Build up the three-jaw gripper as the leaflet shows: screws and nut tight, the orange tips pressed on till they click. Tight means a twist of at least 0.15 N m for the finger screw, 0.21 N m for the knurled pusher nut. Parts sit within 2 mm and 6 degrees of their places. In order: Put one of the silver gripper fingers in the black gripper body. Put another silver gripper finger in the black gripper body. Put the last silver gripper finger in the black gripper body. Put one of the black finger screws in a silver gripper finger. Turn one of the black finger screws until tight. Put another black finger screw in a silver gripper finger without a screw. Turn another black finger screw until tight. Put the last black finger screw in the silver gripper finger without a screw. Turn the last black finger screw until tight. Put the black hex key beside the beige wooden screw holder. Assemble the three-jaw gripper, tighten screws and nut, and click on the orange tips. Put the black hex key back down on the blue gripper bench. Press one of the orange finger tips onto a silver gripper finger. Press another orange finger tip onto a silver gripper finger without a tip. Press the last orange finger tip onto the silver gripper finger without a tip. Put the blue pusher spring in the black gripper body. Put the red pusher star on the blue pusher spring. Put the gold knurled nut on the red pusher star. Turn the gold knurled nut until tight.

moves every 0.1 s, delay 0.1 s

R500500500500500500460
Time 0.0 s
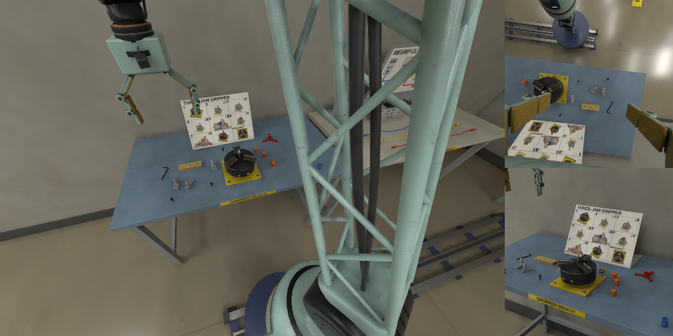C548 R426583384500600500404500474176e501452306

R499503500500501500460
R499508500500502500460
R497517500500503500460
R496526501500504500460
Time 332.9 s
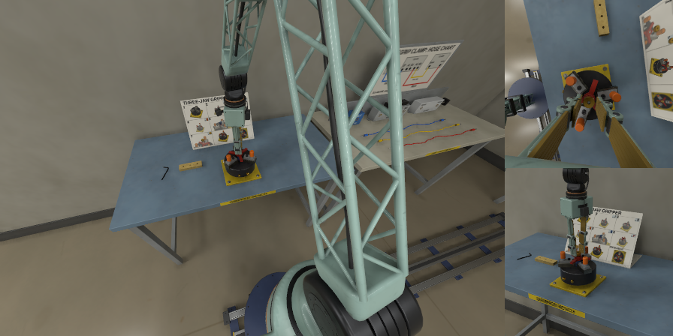C548 R482643415500600500496500600038e511468345

R500500500500460500500
R500500500500460500500
R500500500500460500500
R500500499500460500500
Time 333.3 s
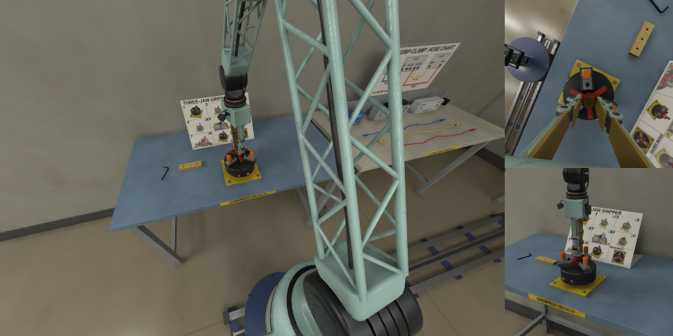C548 R482643415500600500433500574038e511468345

R500500500500461500500
R500500500500461500500
R500500500500460500500
R500500500500460499500
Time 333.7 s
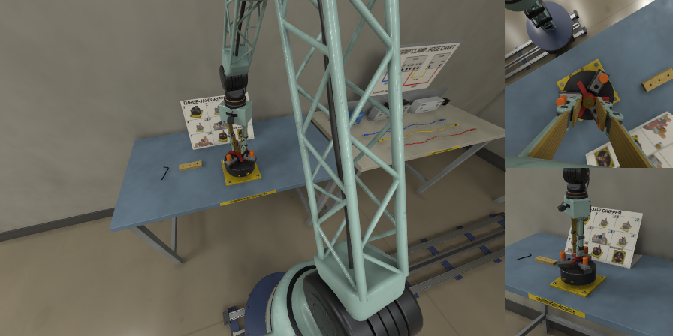C548 R482643415499600500402499521038e511468345

R500500500500461499500
R500500500500461500500
R500500500500460500500
R500500500500460500500
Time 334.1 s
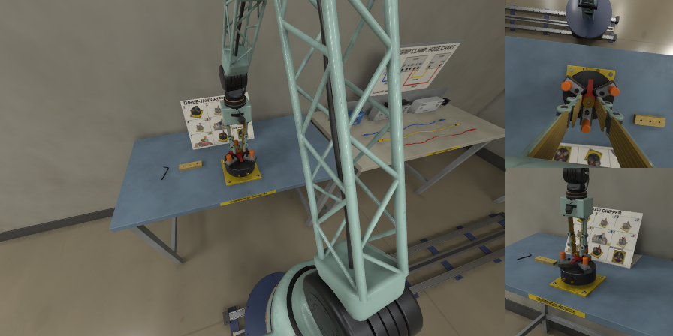C548 R482643415500600500405500468038e511468345

R500500500500460500500
R501500500500461500500
R500500500500461500500
R500500500500460500500
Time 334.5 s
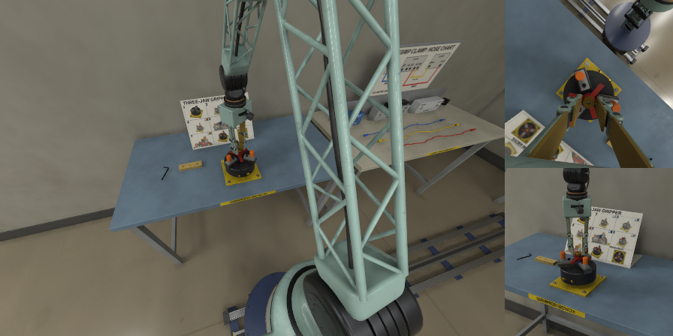C548 R482643415500600500448500414038e511468345

R500500500500460500500
R500500500500461500500
R500500500500461500500
R500500500500460500500
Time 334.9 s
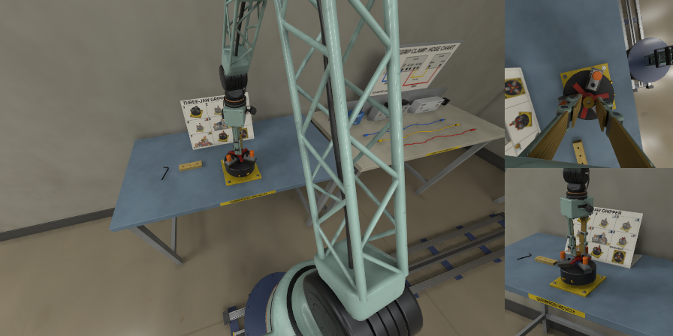C548 R482643415500600500500500400038e511468345

R500500500500460500500
R500500500500461500500
R500500500500461500500
R500500500500460500500
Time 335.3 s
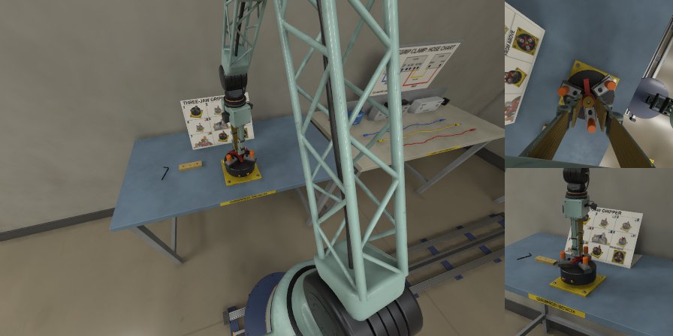C548 R482643415500600500558500419038e511468345

R500500500500460500500
R500500500501460500500
R500500500501461500500
R500500500500461500500
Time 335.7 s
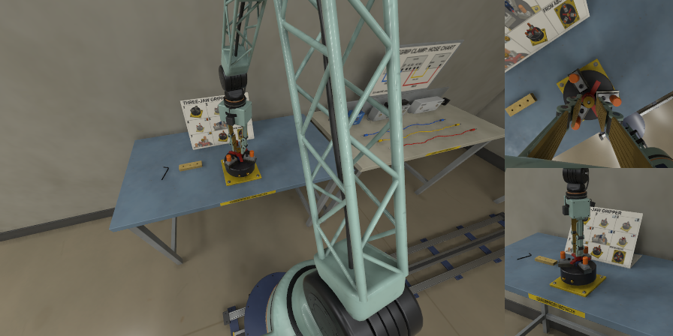C548 R482643415500600501597500475038e511468345

R500500500500460500500
R500500500500471500500
R500500500500488500500
hold
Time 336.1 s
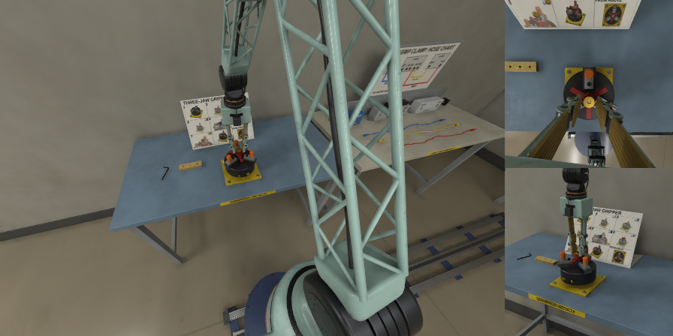C548 R482643415500600501599500517038e511468345

hold
R500499500500501500463
R500500500500502500500
R500500500500505500500
